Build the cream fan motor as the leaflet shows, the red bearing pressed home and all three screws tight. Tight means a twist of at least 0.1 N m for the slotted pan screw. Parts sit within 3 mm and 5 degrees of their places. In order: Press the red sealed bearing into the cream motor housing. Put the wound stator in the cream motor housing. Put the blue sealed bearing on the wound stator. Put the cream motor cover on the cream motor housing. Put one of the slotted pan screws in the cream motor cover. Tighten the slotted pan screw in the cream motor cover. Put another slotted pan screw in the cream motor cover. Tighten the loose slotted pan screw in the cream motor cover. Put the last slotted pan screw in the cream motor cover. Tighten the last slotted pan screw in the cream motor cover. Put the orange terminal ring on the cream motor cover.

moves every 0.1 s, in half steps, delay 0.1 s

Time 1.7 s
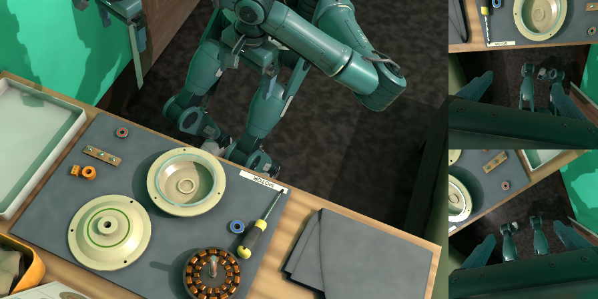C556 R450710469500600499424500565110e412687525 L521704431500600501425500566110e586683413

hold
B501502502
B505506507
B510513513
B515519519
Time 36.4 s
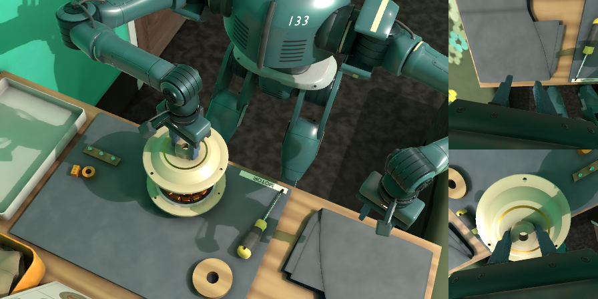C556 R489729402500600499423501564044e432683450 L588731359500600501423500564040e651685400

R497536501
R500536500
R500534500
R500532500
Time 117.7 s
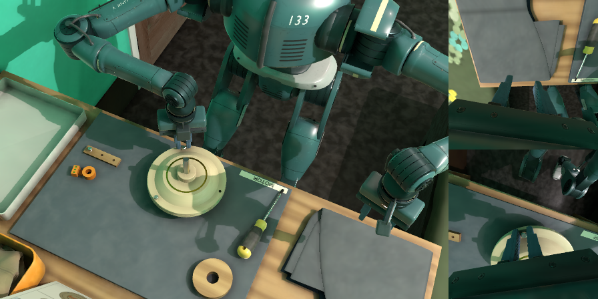C556 R486759425500600501597500525014e423707465 L589731359500600501423500564040e651685400

R496500495500398500494
R500500500500482500500
R503500502500568500500
R505500503500610500500
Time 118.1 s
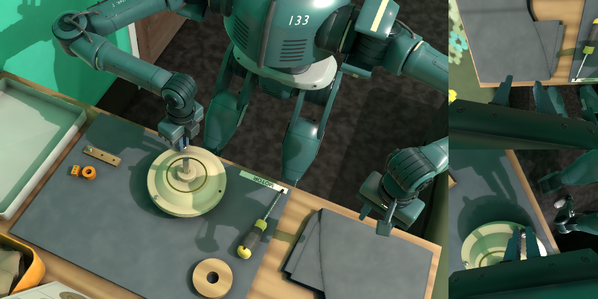C556 R485759425499600500567500574010e423704465 L589731359500600501423499564040e651685400

R505500503500620500500
R506500501500620500497
R506500501499620502500
R505500498499620502500e504510497
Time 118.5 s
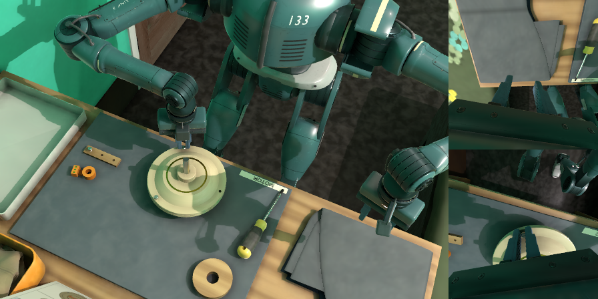C556 R487759425500600501600500498010e424708465 L589731359500600501423499564040e651685400

R504500497500602500504
R500500500500518500500
R497500501500430500500
R495500502501390498500
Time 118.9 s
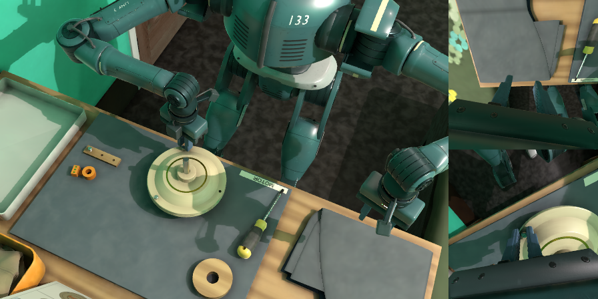C556 R487759425500600500587500450014e424709465 L589731359500600501423500564040e651685400

R495500502501382498500
R494500499500380500500e497480498
R495500497500382500500
R495500497500382500500
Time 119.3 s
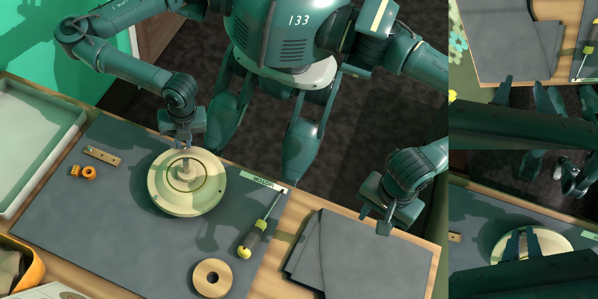C556 R486759425500600501597500525014e423706465 L588731359500600501423500564040e651685400

R497500498501398498494
R500500500500480500500
R503500504500568500500
R505500503500610500500
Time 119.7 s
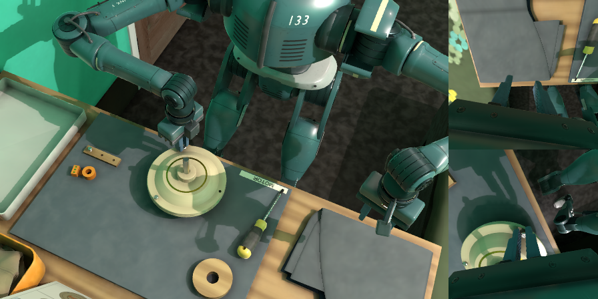C556 R486760425499600501573500568010e423705465 L589731359500600501423499564040e651685400

R505500503500618500497e503508499
R506500501499620502500
R504500500499620502500
R505500498500620500500
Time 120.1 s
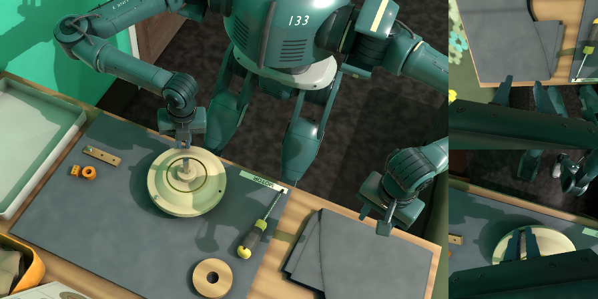C556 R487760425500600501599500487010e424708465 L589731359500600501423499564040e651685400

R505500498500610500500
R503500499500570500500
hold
R500500500500504500500
